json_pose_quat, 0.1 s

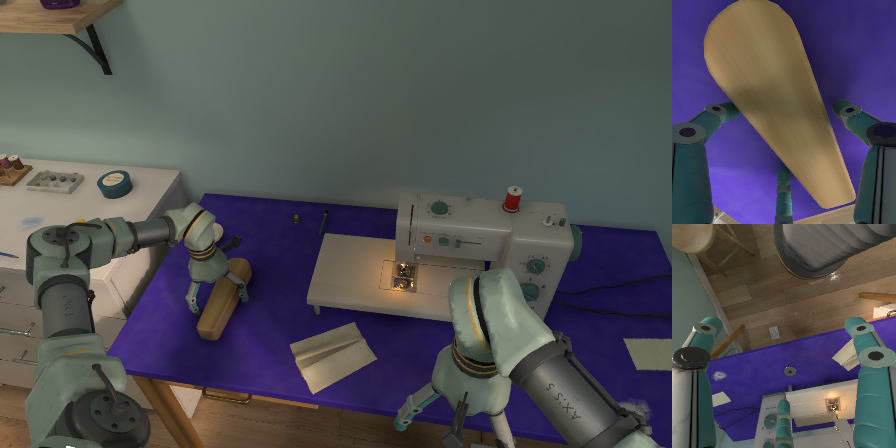R 452 23 1035, 0 0 -100, 0 100 0, 142, tips 0 -82 147, 71 41 147, -71 41 147. L 310 665 762, 0 0 -100, 71 -71 0, 113, tips 0 68 147, 54 -32 147, -54 -32 147. Camera 172 -145 1675, 38 63 -68, 83 -56 -5
{"right": {"position": [0.452, 0.023, 1.035], "rotation": [0.001, 0.000, -1.000, 0.001], "gripper": 0.142, "thumb": [0.000, -0.082, 0.147], "index": [0.071, 0.041, 0.147], "middle": [-0.071, 0.041, 0.147]}, "left": {"position": [0.310, 0.665, 0.762], "rotation": [0.000, -0.923, -0.384, 0.000], "gripper": 0.113, "thumb": [0.000, 0.068, 0.147], "index": [0.054, -0.032, 0.147], "middle": [-0.054, -0.032, 0.147]}}

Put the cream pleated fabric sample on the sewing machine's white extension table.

{"right": {"rotation": [0.000, -0.001, -1.000, 0.000]}, "left": {"position": [0.311, 0.665, 0.772], "gripper": 0.111, "thumb": [0.000, 0.063, 0.146], "index": [0.055, -0.033, 0.146], "middle": [-0.054, -0.032, 0.146]}}
